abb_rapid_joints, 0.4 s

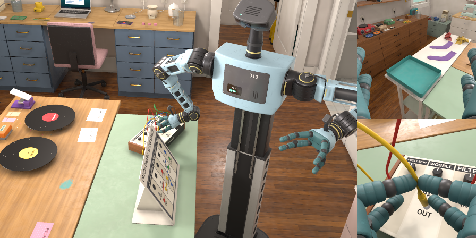R joints -36 62 -72 97 139 99 97, 6 -498 133, 41 -79 -45, -91 -38 -17, 0, tips 19 -7 110, 19 9 110, -19 22 127, -19 -24 130. L joints 74 99 -67 119 -61 15 -113, 543 329 631, 88 -45 -15, -45 -89 0, 112, tips 19 66 131, 19 -66 131, -19 -66 131, -19 66 131. Torso joints 932. Base. Camera 1577 447 1374, -75 -39 -54, -47 88 2
T_ROB_R: MoveAbsJ [-35.9,62.1,-72.3,96.6,138.8,99.1,97.3], vmax, fine, tool0;
T_ROB_R: g_MoveTo 0.0;
T_ROB_R: Set_thumb [18.6,-7.2,110.2];
T_ROB_R: Set_index [18.6,8.8,109.8];
T_ROB_R: Set_middle [-18.6,22.0,127.3];
T_ROB_R: Set_ring [-18.6,-24.3,129.6];
T_ROB_L: MoveAbsJ [73.8,99.0,-66.9,119.5,-60.9,14.9,-113.4], vmax, fine, tool0;
T_ROB_L: g_MoveTo 111.7;
T_ROB_L: Set_thumb [18.6,66.1,131.1];
T_ROB_L: Set_index [18.6,-66.1,131.0];
T_ROB_L: Set_middle [-18.6,-66.1,131.0];
T_ROB_L: Set_ring [-18.6,66.1,131.0];
Set_torso [931.6];
Set_base [0.0,0.0,0.0];

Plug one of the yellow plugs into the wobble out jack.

T_ROB_R: MoveAbsJ [-36.0,61.8,-72.2,95.8,138.2,98.6,98.6], vmax, fine, tool0;
T_ROB_R: Set_thumb [18.6,-2.6,107.1];
T_ROB_R: Set_index [18.6,2.5,106.1];
T_ROB_R: Set_middle [-18.6,24.4,128.6];
T_ROB_R: Set_ring [-18.6,-26.6,130.7];
T_ROB_L: MoveAbsJ [73.8,99.0,-66.9,119.5,-60.9,14.8,-113.4], vmax, fine, tool0;
